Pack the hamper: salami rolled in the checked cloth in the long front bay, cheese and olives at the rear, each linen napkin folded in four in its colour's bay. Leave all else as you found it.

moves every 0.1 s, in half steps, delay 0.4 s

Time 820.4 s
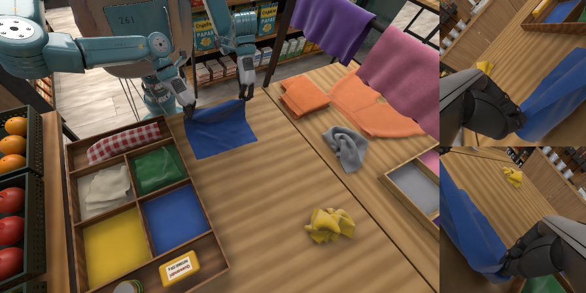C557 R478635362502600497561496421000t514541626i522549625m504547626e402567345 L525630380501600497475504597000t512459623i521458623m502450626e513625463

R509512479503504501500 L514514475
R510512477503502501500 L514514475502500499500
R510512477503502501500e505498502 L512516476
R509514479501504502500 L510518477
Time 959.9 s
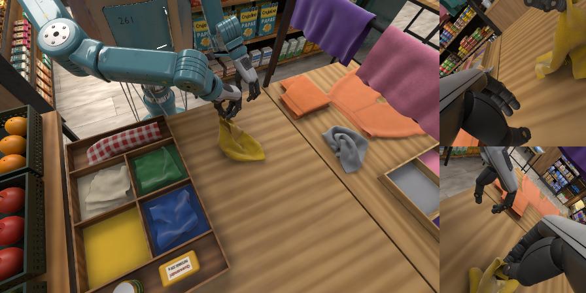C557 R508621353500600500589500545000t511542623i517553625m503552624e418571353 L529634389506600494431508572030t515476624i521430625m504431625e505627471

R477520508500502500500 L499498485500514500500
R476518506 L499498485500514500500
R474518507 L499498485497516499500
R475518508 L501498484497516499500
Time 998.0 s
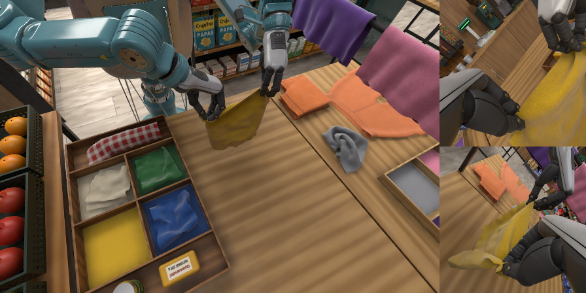C557 R495597331505599488595499533000t512542623i517553625m503552625e403559343 L533592348501599484491516598000t514460625i521453625m504450625e535599430

L496500500
L495500498500498500500
L495500498500498500500
L495500498500498500500
L497500499500498500500
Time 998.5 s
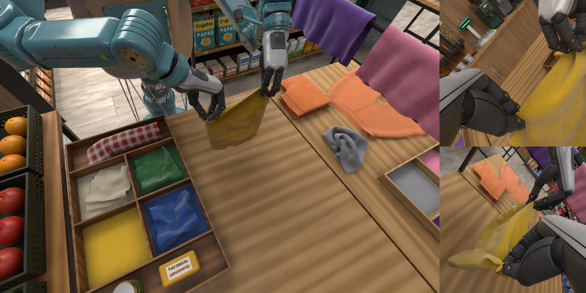C557 R495597331505599488595500533000t512542623i517553625m503552625e403559343 L533592348501599484490516598000t514460625i521453625m504450625e535599430

hold
hold
hold
hold
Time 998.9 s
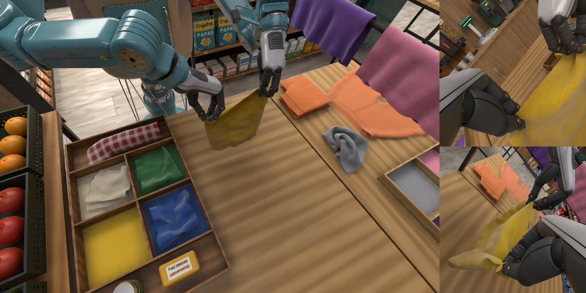C557 R495597331504599488595500532000t512542623i517553625m503552625e403559343 L532592348502599485488515598000t514460625i521453625m504450625e534599429

hold
L500500500e486508491
Le470516482
Le460520476
Le461516477
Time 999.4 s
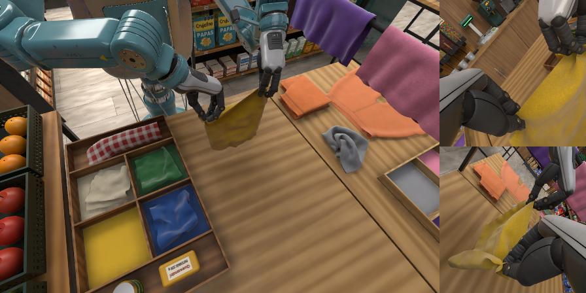C557 R495597331504599488595500532000t512542623i517553625m503552625e403559343 L532592348502599485488515598000t514460625i521453625m504450625e534599429

hold
hold
hold
hold
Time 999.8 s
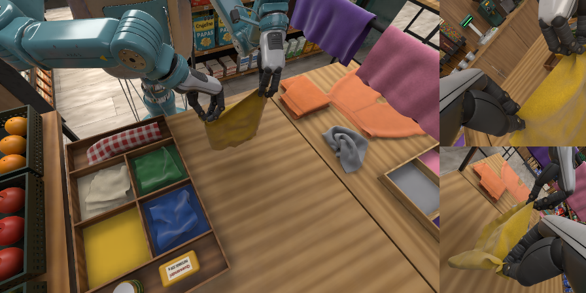C557 R495597331504599488595500532000t512542623i517553625m503552624e403559343 L532592348501599485488516598000t514460625i521453625m504450625e529602426

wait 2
R500500500498498496500
R500500500496496493500
R498502501492494489500
R496502502490492485500
R496500502489490483500
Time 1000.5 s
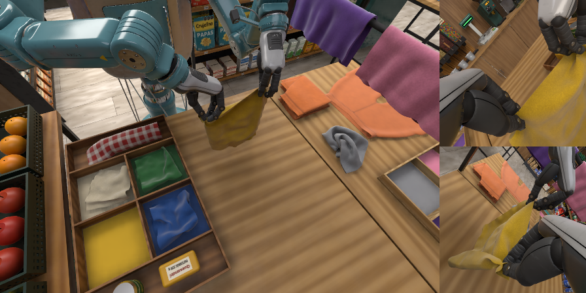C557 R495597331505599488595500532000t512542623i517553625m503552624e402559343 L532592348502599485488515598000t514460625i521453625m504450625e526603425

R498502501489490483500
R498502501491490482500
R498502501492492484500
R498502501490492485500
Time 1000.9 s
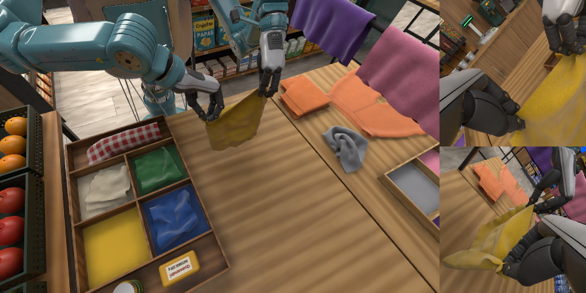C557 R495597331514597483593493537000t512542623i517553625m503552624e397562341 L532592348502599485488515598000t514460625i521453625m504450625e526603425

R498502501489490483500
R496502502491490482500
R496502502491490482500e474516498
R498502501489490483500
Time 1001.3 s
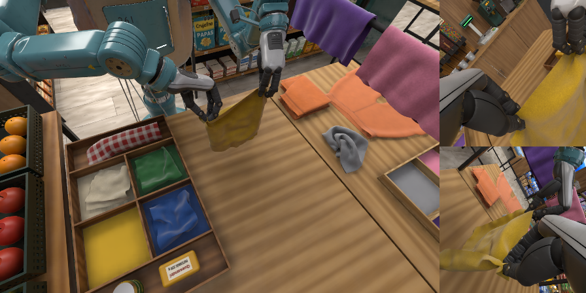C557 R495598331527593477588485544000t512542623i517553624m503552624e392566341 L532592348502599485488515598000t514460625i521453625m504450625e526603425

R498504501489490483500
R498504501491490482500
R498502501491492482500
R498502501489492483500
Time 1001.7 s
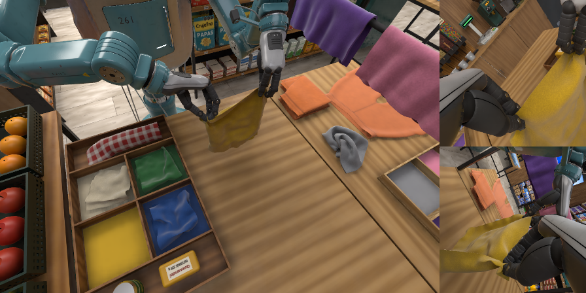C557 R495598331539588473583478551000t512542623i517552624m503552624e388569340 L532592348502599485488515598000t514460625i521453625m504450625e526603425

R498502501489490483500
R498504501489490483500
R498504501489490483500
R498504501489492483500
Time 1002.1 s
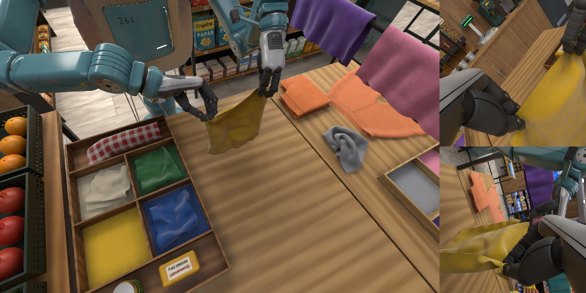C557 R495598331554579469575472559000t512542623i517552624m503552624e382576341 L532592348502599485488515598000t514460625i521453625m504450625e526603425

R500504500492492484500
R500504500494492488500
R500502500494494489500
R500500500
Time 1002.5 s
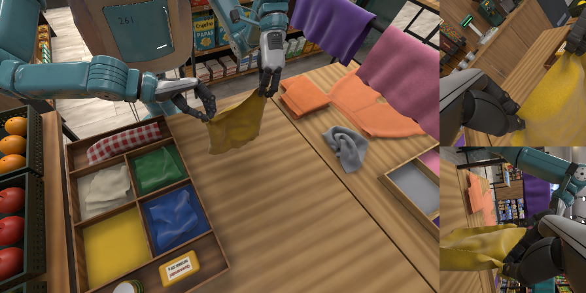C557 R495598331565568467567468567000t512542623i517552624m503552624e380582343 L532592348502599485488515598000t514460625i521453625m504450625e526603425

hold
hold
hold
hold
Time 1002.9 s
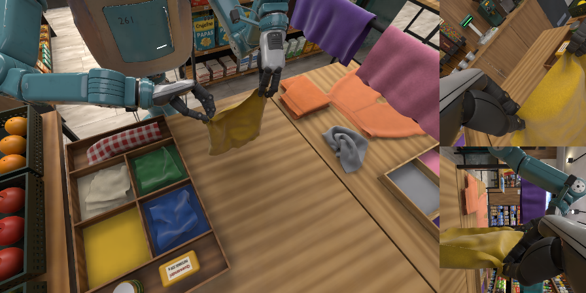C557 R495599331573561468561465572000t512542623i517552624m503552624e379586345 L532592348502599485488515598000t514460625i521453625m504450625e526603425

hold
hold
hold
hold
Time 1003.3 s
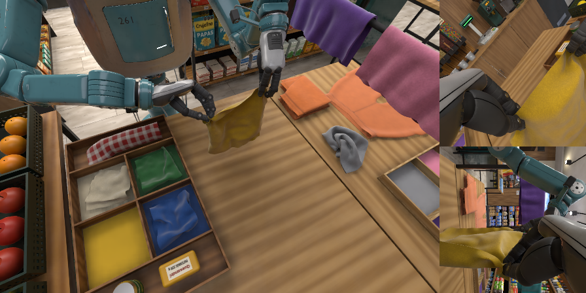C557 R495598331573561468561465572000t512542623i517552624m503552624e379586345 L532592348502599485488515598000t514460625i521453625m504450625e526603425

hold
hold
hold
hold
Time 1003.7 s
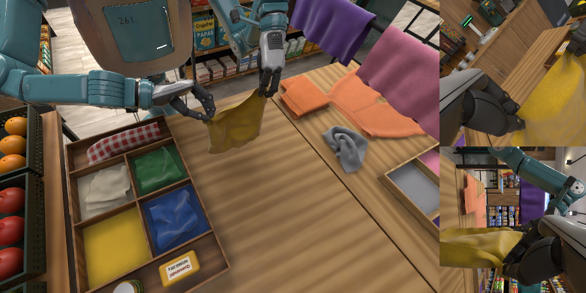C557 R495598331573561468561466572000t512542623i517552624m503552624e379586345 L532592348502599485488515598000t514460625i521453625m504450625e526603425

hold
hold
hold
hold
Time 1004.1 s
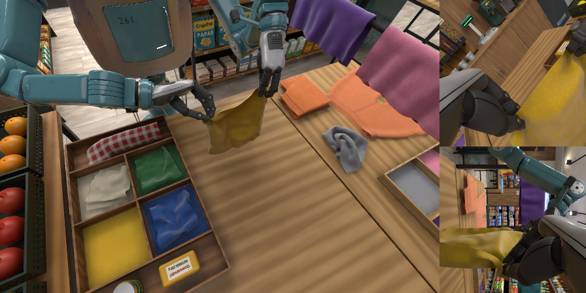C557 R495598331573561468561466572000t512542623i517552624m503552624e379586345 L532592348502599485488515598000t514460625i521453625m504450625e526603425

R497502499500496500500 L499500498
R496504497499490498500 L496502497500498500500
R494504497500484496500 L495502498500496500500
R493504495502480495500 L495502498
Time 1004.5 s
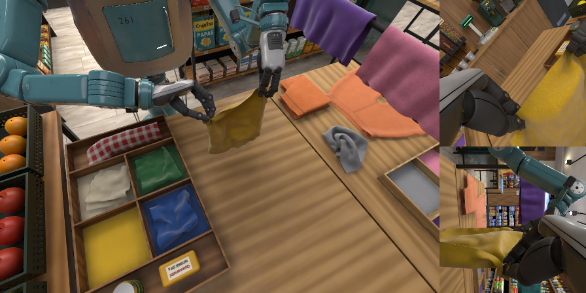C557 R495598331573561468561466572000t512542623i517552624m503552624e379586345 L532592348502599485488515598000t514460625i521453625m504450625e526603425

R492506493503478494500 L494504497500498500500
R493506495503478494500 L493504495500496500500
R493506495502478495500 L492504497500496500500
R493504495502478495500 L492502497500496500500
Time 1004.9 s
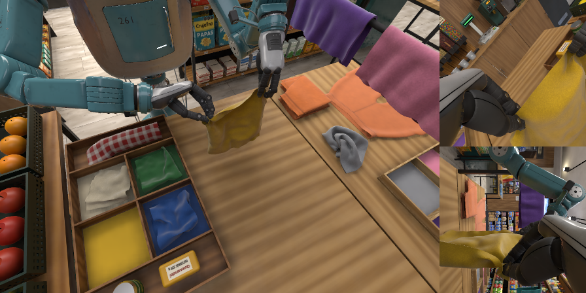C557 R494599331576559474554464576000t512542623i517552624m503552624e381589346 L531593348502599485486515598000t514460625i521453625m504450625e526603424

R494504492502480495500 L494504497500496500500
R494506492502480495500 L494502497
R494504497502482495500 L495502498500498500500
R496504497501488497500 L497502499
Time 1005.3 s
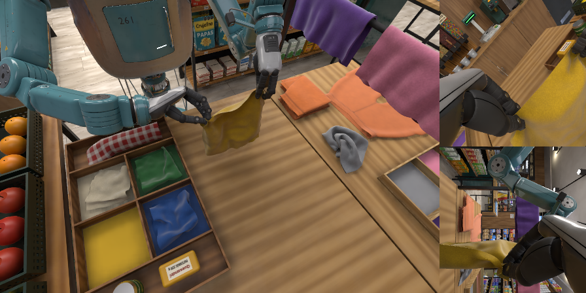C557 R493600330582556488539461583000t512542623i517552624m503552624e386590348 L529593347502599485484515598000t514460625i521453625m504450625e525604424

L497502499500498500500
R500500500500498500500
hold
hold
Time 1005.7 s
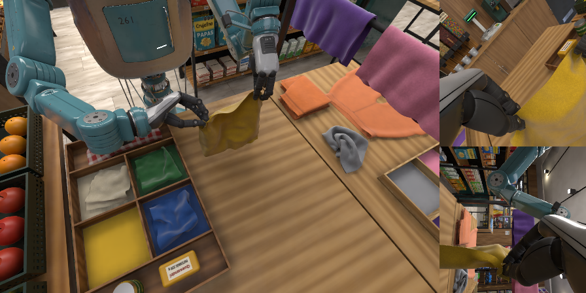C557 R492601330585552500526458587000t512542623i517552624m503552624e390589348 L528594346503599485482515597000t514460625i521453625m504450625e524604424

hold
hold
hold
R500506500 L500504500500502500500
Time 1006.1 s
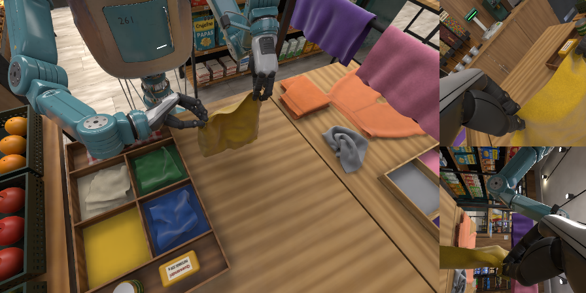C557 R492601329585552502523458588000t512542623i517552624m503552624e392588348 L528594346503599485481515597000t514460625i521453625m504450625e524604424

R500510500 L500508500
R500516500 L502514499502504499500
R500520500 L502518499502506499500
R503522501 L501520502503508501500
R503520501 L501518502503508501500
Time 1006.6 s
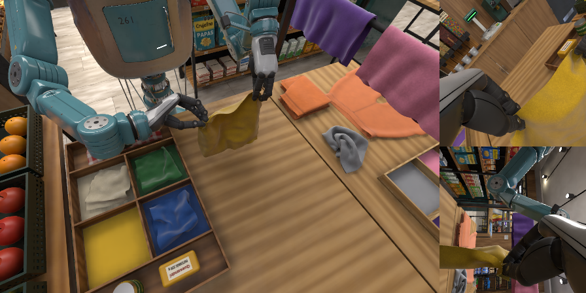C557 R492602329585552502524458588000t512542623i517552624m503552624e392589348 L528595346503599485482515597000t514460625i521453625m504450625e524605424

R503518501 L503516501503506501500
R503518501e501500502 L502516499503506501500
R504516503 L504514503503508501500
R504514503 L505512506504508500500
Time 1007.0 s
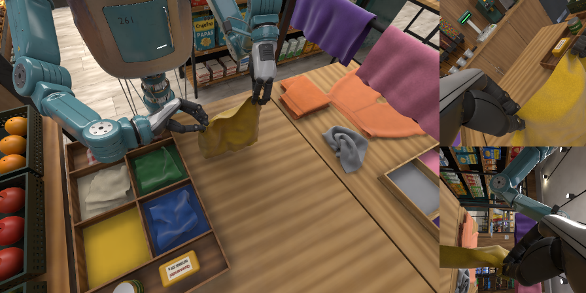C557 R492606330585552502524458588000t512542623i517552624m503552624e393590349 L528599346502599487487514598000t514460625i521453625m504450625e524606426

R506514508 L507512510504508500500
R508514511 L509512513504508500500
R507512514 L507512514504510500500
R507512517 L507512514504508500500
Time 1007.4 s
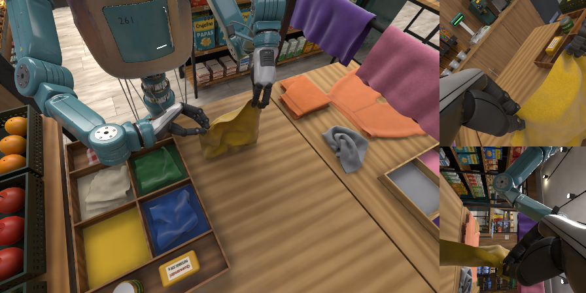C557 R493609330585552502524458588000t512542623i517552624m503552624e393590349 L529602347501599488492512599000t514460625i521453625m504450625e524606427

R507512517 L506510515503506501500
R506510515 L506510515503506501500
R504510516 L505510513503506501500
R504510516 L503510514503504501500
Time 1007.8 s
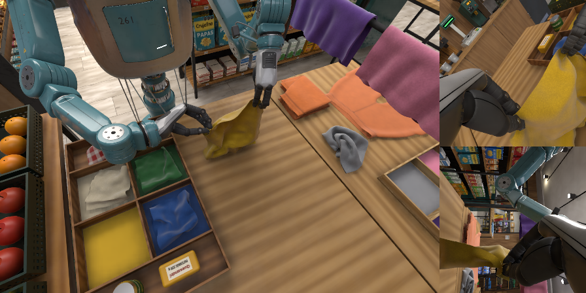C557 R494613333585552502524458588000t512542623i517552624m503552624e394593351 L531605350501600492499508600000t514460625i521453625m504450625e526607429

R504510516 L501508515502504499500
R502508517 L504508516502504499500
R500508518 L504508516504504500500
R500508518 L501508515504504500500
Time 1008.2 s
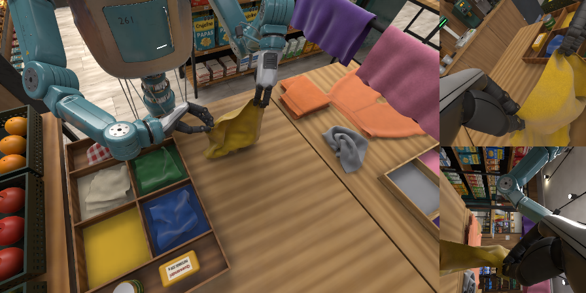C557 R496615336585552502524458588000t512542623i517552624m503552624e393595352 L532607353500600494503506600000t514460625i521453625m504450625e527608432

R501506515 L500508513
R501504511 L501506511500502500500
hold
hold
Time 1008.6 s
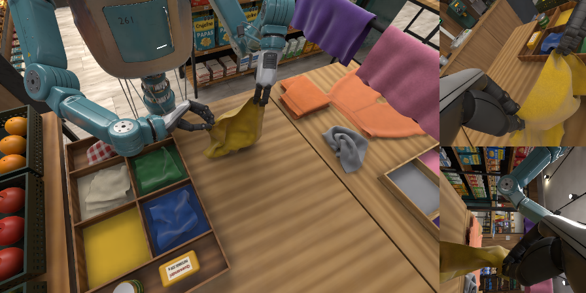C557 R496617340585552502524458588000t512542623i517552624m503552624e392597353 L532608357500600496506504600000t513460625i522453625m504450625e528608435

hold
hold
hold
R498498505 L497498504
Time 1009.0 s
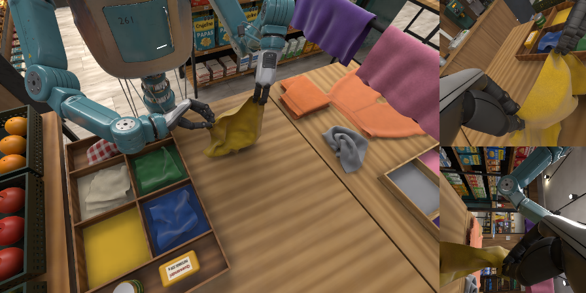C557 R496617341585552502524458588000t512542623i517552624m503552624e391598354 L532609358500600496507504600000t513460625i522453625m504450625e528609436

R498498510 L497494508
R497498515 L497492515
R496496518502500499500 L496490518500498500500
R494494519 L494490519
R494494519e481502499 L494490519500498500500
R495498521500500500500 L494494519e513496516
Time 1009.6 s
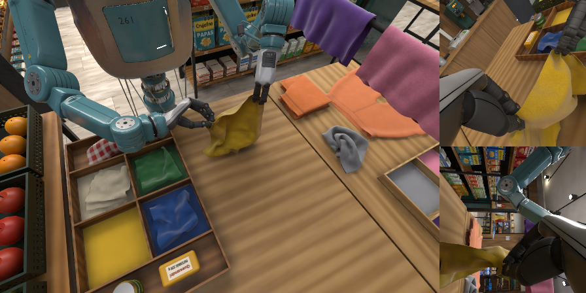C557 R496617343585552502524458588000t512542623i517552624m503552624e390599354 L532608359500600496507504600000t513460625i522453625m504450625e529609437

R495498521 L494496519503498501500e517494520
R495498521 L494496519e515496519
R494498519 L494498519501498502500e513498520
R496500518499502503500 L494500519500498500500e514498522
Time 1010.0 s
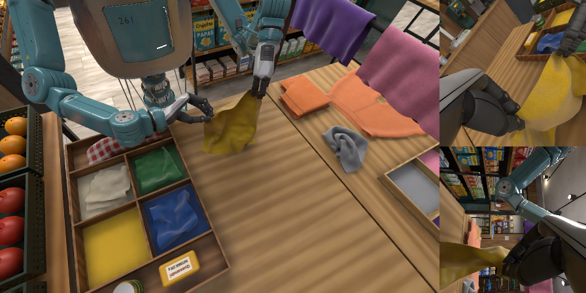C557 R495616347585552502524457587000t512542623i517552624m503552624e386600354 L530606363500600496506504600000t513460625i522453625m504450625e530609439

R497500520500502504500 L494500519502498499500e513496520
R495500521500502504500 L494500519503498501500e513494520
R492502520498502505500 L492502520503498501500e513496520
R492502520498502505500 L492504520503498501500e514496522
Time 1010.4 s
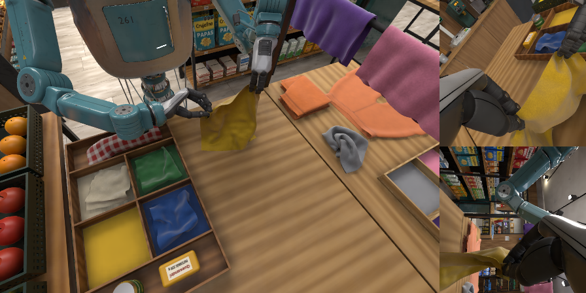C557 R493616351585552502524458587000t512542623i517552624m503552624e383601355 L529606367500600497504503600000t513460625i522453625m504450625e533609444

R492500520498502505500 L494504519503498501500e514496522
R492502520498504505500 L494504519502498499500e512494523
R494502519498504505500 L494506519502498499500e512494523
R495502516 L495506516e513494520
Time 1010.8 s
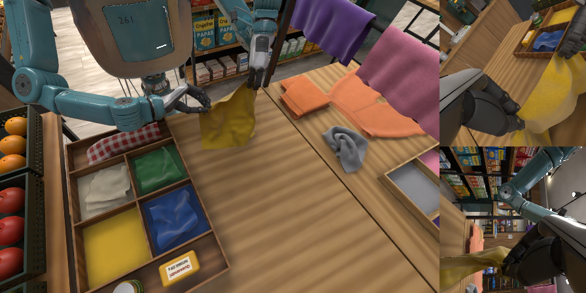C557 R492616355583555500527459587000t512542623i517552624m503552624e381601355 L528606371500600498503502600000t514460625i522453625m504450625e535608447

R495502512499500503500 L497504511503498501500e511494517
L498502505e506494508
L498500501500500500500
hold
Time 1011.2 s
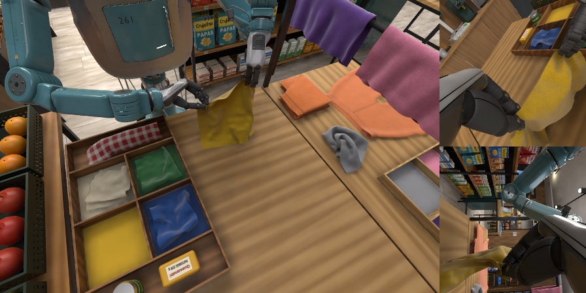C557 R491616360581559497531462587000t511542623i517552624m503552624e377601354 L526607376500600499501501600000t514460625i522453625m504450625e538606453

hold
hold
hold
R498502501501502502500 L498504501500498500500
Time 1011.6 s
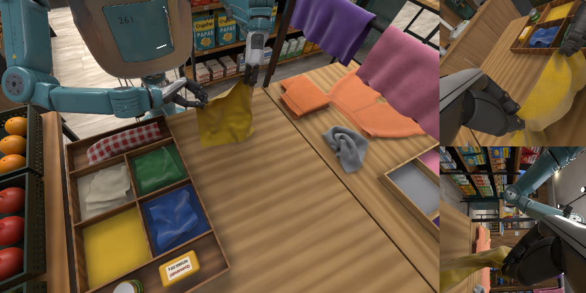C557 R490617361580559496532462587000t511542623i517552624m503552624e377600354 L526608377500600500500500600000t514460625i522453625m504450625e539606454

R496506502499504503500 L498510501
R492508502500504504500 L496514502500496500500
R490510503500506504500 L495516503500494500500
R490510503500506504500 L493518504500492500500
R491512505499506507500 L493518504500492500500
R491512505499506507500 L493518504500492500500
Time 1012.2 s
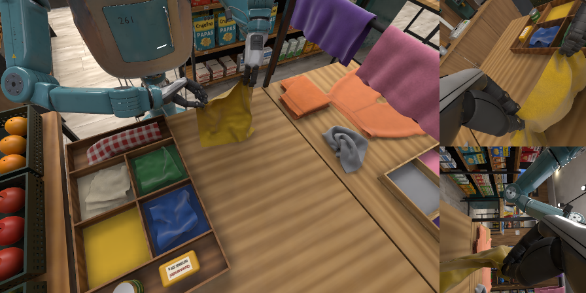C557 R490617361580560495533463587000t511542623i517552624m503552624e376600354 L526609377500600500500500600000t514460625i522453625m504450625e539606455

R490510503501506506500 L491518505500494500500
R489510506501506506500 L491518505500494500500
R489510506498504505500 L491518505500492500500
R490510503498504505500 L491516505500492500500
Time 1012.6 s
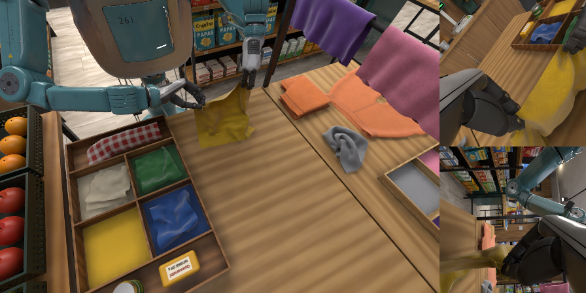C557 R487620361576564491539465585000t512542623i517552624m503552624e373599353 L524613378500600500494500600000t514460625i522453625m504450625e536609457

R490512503501504506500 L491516505500494500500
R489510506501504506500 L491516505500494500500
R489510506501504506500 L488516504500492500500
R491510505501506506500 L488516504500492500500
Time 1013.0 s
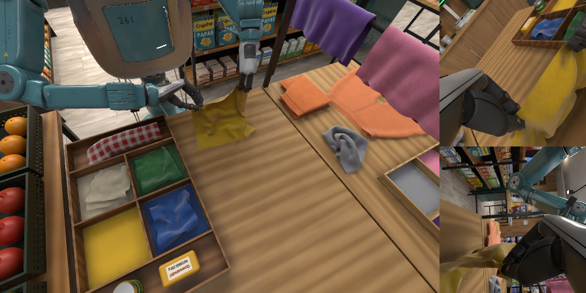C557 R485622362573567488544467583000t512542623i517552624m503552624e370599352 L522617379500600500488500599000t514460625i522453625m504450625e534611459

R491510505499506507500 L489514506500492500500
R491510505499504507500 L488514506500494500500
R489510506500504504500 L487514505500494500500
R489510506500504504500 L487514505500492500500
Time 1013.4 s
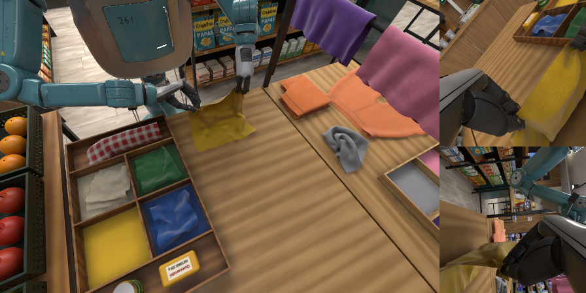C557 R483625363569571486549468581000t512542623i517552624m503552625e368598352 L520620379500600500483500599000t514460625i522453625m504450625e532613461

R489510506501504506500 L487514505500492500500
R491506505501504506500 L489512506
R495504503 L493508504500496500500
R496504502 L496504502
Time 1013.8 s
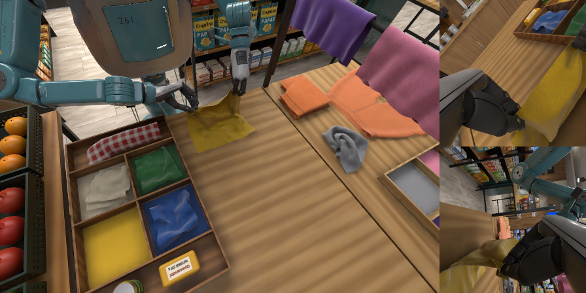C557 R481627364566573484552470580000t512542623i517552624m503552625e367597352 L518623380500600500479500598000t514460625i522453625m504450625e530614462

R498502501e500494496
hold
hold
hold
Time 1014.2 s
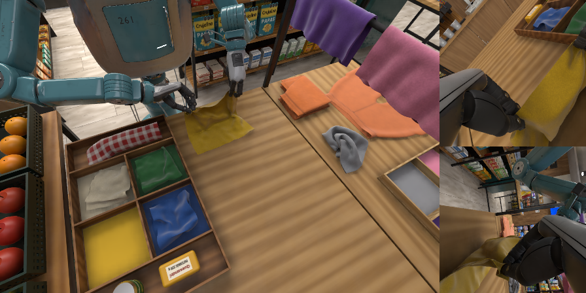C557 R479629365563576482556472578000t512542623i517552624m503552625e366596352 L516625381500600500475500597000t514460625i522453625m504450625e528616463

R500500500498500501500
hold
R504502498501500502500 L502504499
R505506497503500505500 L504508498
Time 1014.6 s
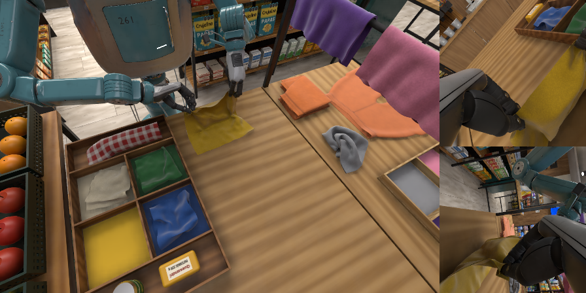C557 R479629365563576482556472578000t512542623i517552624m503552625e366596351 L515625381500600500474500597000t514460625i522453625m504450625e528616463

R508510494502500508500 L507514496
R510512493501500511500 L511516494500498500500
R512512494501498511500 L511516494
R512514494501498511500 L511516494500498500500
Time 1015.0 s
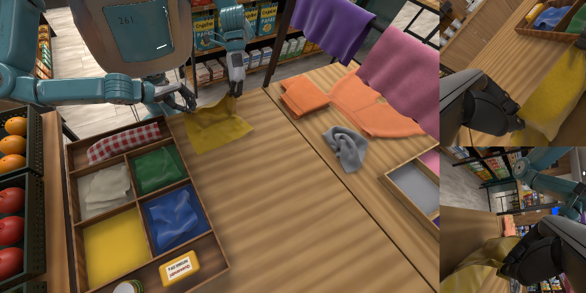C557 R479629365562577482556473578000t512542623i517552624m503552625e366596351 L516626381500600500474500597000t514460625i522453625m504450625e528616464

R512514494502500512500 L510516493
R510514493502500512500 L510516493499498498500
R511512492501500511500 L508516494
R511514492501500511500 L508516494500498500500
